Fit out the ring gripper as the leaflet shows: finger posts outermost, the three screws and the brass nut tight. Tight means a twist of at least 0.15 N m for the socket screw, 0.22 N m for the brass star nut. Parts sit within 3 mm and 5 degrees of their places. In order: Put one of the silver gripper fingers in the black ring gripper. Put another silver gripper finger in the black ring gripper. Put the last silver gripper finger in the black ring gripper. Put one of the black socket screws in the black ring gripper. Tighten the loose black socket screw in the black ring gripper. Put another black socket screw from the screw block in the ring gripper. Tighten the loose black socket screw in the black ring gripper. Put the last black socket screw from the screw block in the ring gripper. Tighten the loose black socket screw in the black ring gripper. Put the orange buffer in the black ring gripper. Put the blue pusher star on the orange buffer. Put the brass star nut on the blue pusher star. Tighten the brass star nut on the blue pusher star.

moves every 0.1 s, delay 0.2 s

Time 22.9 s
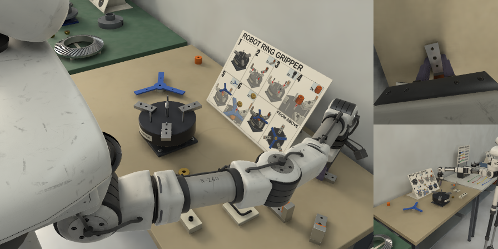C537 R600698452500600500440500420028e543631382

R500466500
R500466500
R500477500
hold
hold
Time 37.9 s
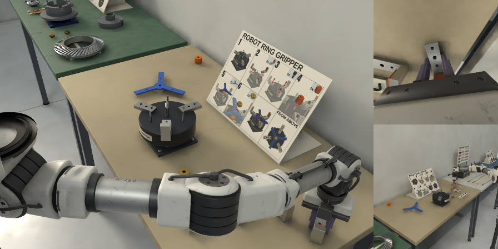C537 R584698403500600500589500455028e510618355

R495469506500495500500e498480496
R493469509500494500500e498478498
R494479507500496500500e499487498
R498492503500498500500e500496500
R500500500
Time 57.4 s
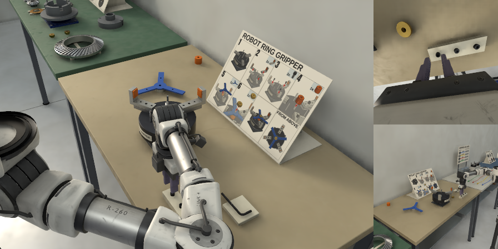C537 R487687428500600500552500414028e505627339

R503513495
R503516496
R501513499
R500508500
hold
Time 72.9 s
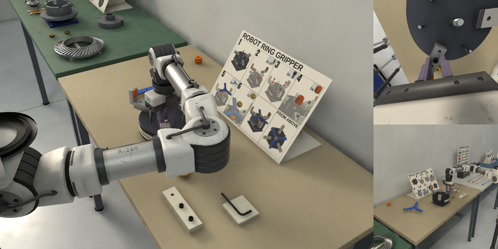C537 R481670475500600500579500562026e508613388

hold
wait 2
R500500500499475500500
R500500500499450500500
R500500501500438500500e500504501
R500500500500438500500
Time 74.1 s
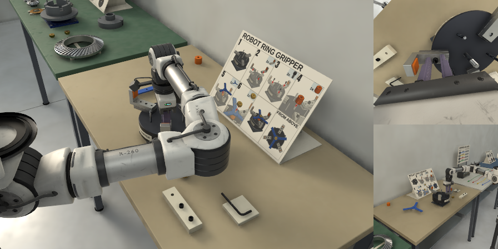C537 R482670475500600501457500590022e508616388

R500500500500437500500
R500500500500437500500e500500500
R500500500500438500500
R500500500500438499500
R500500500500437499500e500502500
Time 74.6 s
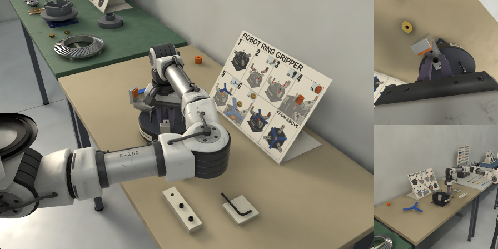C537 R482670475499600500400499500022e508616388

R500500500499437499500
R500500500499438499500e500498500
R500500500500438500500
R500500500500437500500e500501500
R500500500500437500500
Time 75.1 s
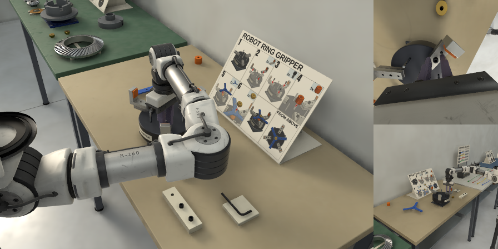C537 R481670475500600500446500416022e508617388

R500500500499437499500e500499500
R500500500500438499500
R500500500500438499500e500500500
R500500500500438500500
R500500500499437500500e500500501
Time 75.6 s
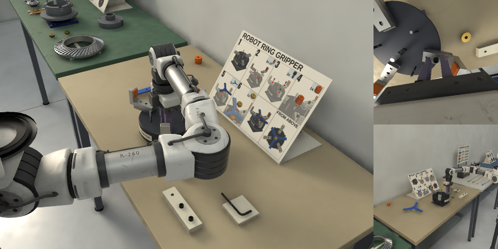C537 R481670475500600500562500421022e508618388

R500501500499437500500
R500500500500442499478e501499500
R500500500500463500500
R500499500500485500500
R500500500
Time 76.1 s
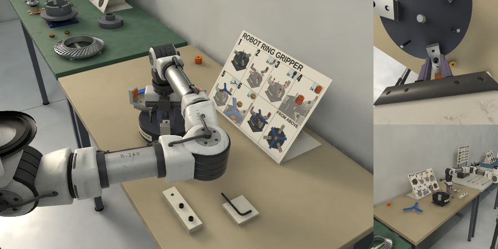C537 R481670475500600500599500516022e508618388

hold
hold
R500500500500504500500
R500500500500525500500e501499500
R500500500501548500500
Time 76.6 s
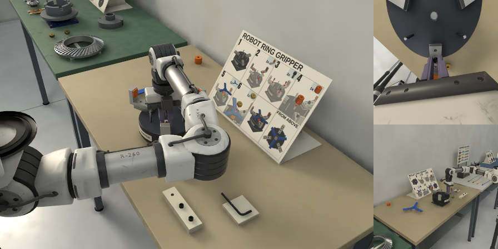C537 R482670475500600500598500520011e508618388

R500500500501560500500e501499500
R500500500500562500500
R500500500500562501500
R500500500501562501500
R500500500501563500500
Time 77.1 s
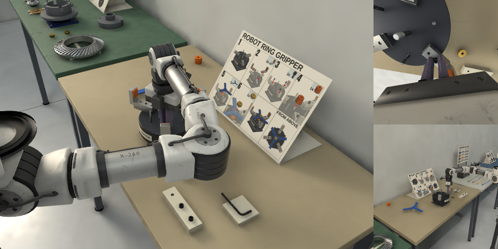C537 R482670475500600499578499437011e508618388

R500500500500563500500e500490499
R500500500500563500500
R500500500501562500500e500492499
R500500500501562500500
R500500500501563501500
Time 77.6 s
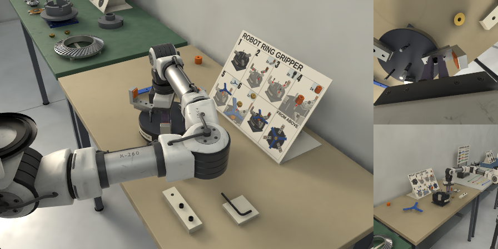C537 R482670475500600500466500406011e508617388

R500500500501563501500e500500500
R500500500500562500500
R500500500500562500500e500496500
R500499501501563500500
R500499501501563500500e500495499
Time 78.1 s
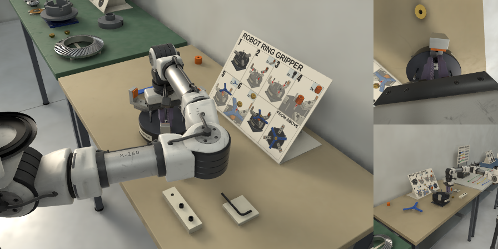C537 R482670475500600500402500478011e508617388

R500499501501562501500
R500499500501562501500e500496499
R500499500501563500500
R500499500501563500500
R500499501501563500500e500499500
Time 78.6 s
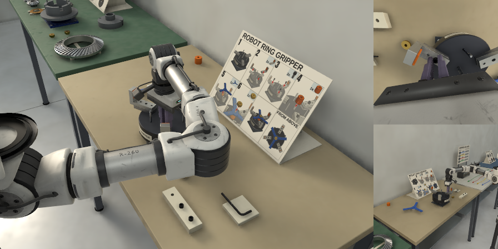C537 R482670475500600500438500578011e508616388

R500499500501562500500
R500499500501562501500e500496499
R500499500501563501500
R500499500501559500515e500496499
R500499500500537500510
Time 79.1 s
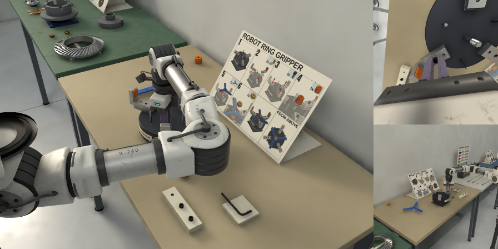C537 R482670475500600500553500585011e508614388

R500499500500514500500
hold
hold
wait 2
R500500500500475500500e500500500
R500500500500450500500
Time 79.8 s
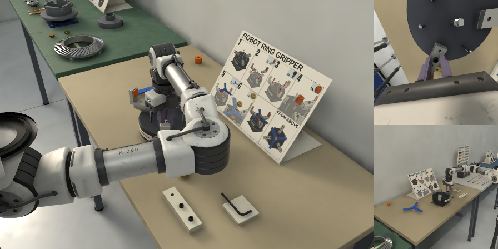C537 R482670475500600500578500563021e508614388

R500500500500438500500e500501500
R500501500500438499500
R500500500500438499500
R500500500499437500500e500503501
R500500500499437500500
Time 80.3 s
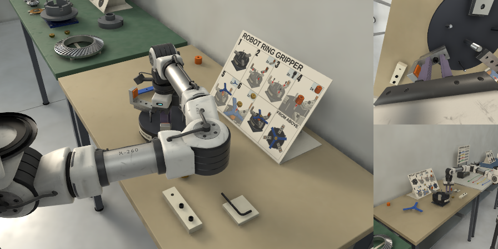C537 R482670475500600501500499600021e508615388

R500500500499437500500e500499500
R500500500500438499500
R500500501500438499500e500500500
R500500500499437500500
R500500500499437500500e500500500
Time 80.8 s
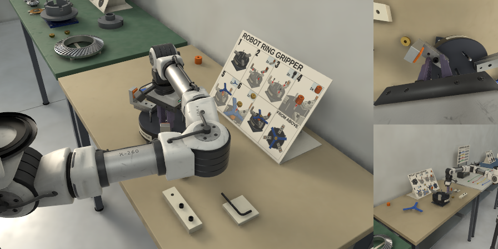C537 R482670475500600501410500543021e508616388

R500500500500438500500
R500500500500438499500
R500500500500437499500e500500500
R500500500499437500500
R500500500499438500500e500499500
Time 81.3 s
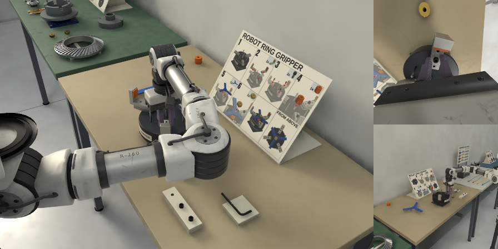C537 R482670475500600500422500438021e508617388

R499500500500438500500
R500500500500437499500e500501500
R500500500500437499500
R500500500500437500500e500501500
R500500500499438500500
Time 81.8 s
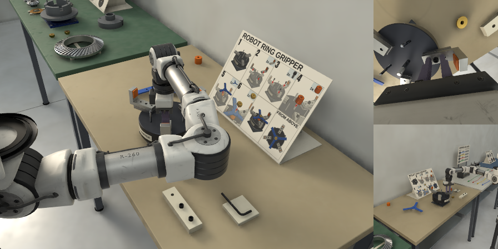C537 R482670475500600500511500401021e508618388

R501500500500438499500e500500500
R500501500500437500500
R500500500500437500500e501500500
R500500500500442500478
R500500500500463499500
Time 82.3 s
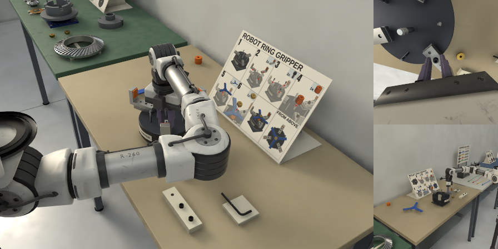C537 R482670475500600500595500467021e508618388

R500500500500485500500
hold
hold
hold
R500500500500505500500
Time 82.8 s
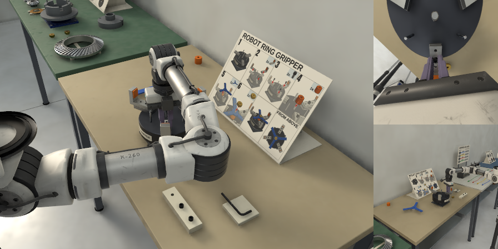C537 R482670475500600500597500523012e508619388

R500500500500525500500e500496501
R500500500500548500500
R500500500500560500500e500498501
R500499500500562500500
R500499500501562500500
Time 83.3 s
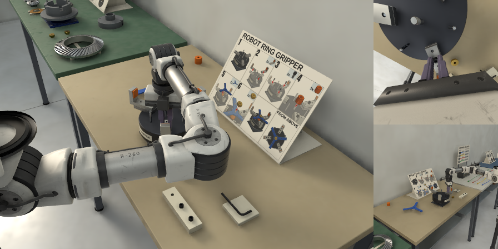C537 R482670475500600500594500467012e508618388

R500499500501562500500
R500499500501563501500
R500499500501563501500
R500499500500563500500
R500499500500562500500e500483500
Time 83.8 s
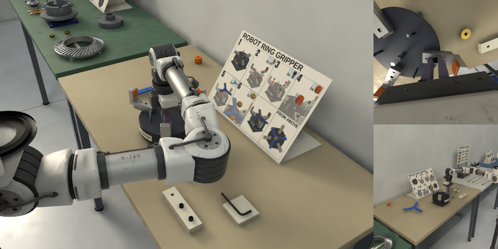C537 R482670475500600500511500401012e508621388

R500499500500562500500
R500499500501562500500e500489499
R500499501501563500500
R500499501501563500500e500499500
R500499501501563500500e500497500
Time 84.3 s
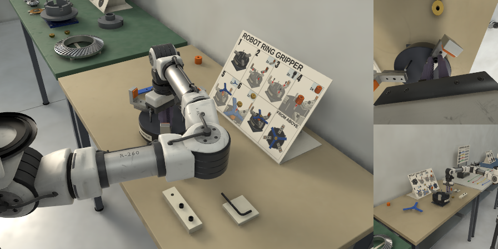C537 R482670475500600500416500446012e508617388

R500499501501562500500
R500499501501563500500e500498500
R500499501501563500500e500498500
R500499501501563500500e500495499
R500499501501562500500
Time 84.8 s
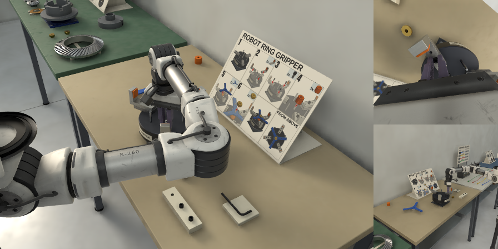C537 R482670475500600499415501553012e508616388

R500499501501562500500e500499500
R500499501501563500500e500498500
R501499501501563500500
R501499501501563500500e500496499
R501499500501563500500
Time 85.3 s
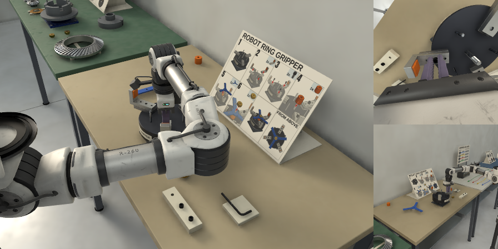C537 R481670475500600499499501600012e508615388

R501499500501558500515e500496499
R500499500501537499510
hold
hold
hold
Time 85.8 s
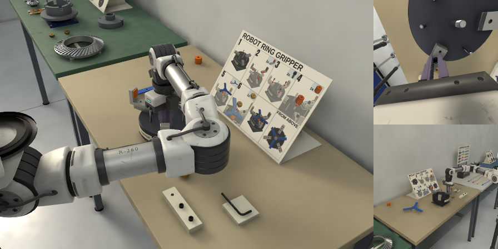C537 R481670475500600500577500563023e508614388

hold
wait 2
R501500500500475500500
R501500500500451500500e500502500
R500500500499439500500
R500500500499438500500e500500500
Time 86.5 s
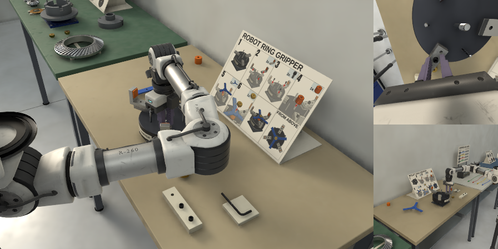C537 R482670475500600500561500579022e508614388

R500500500499438500500
R500500500500438500500e500501500
R499500500500438500500
R500500500500438499500
R500501500500438499500e500501500
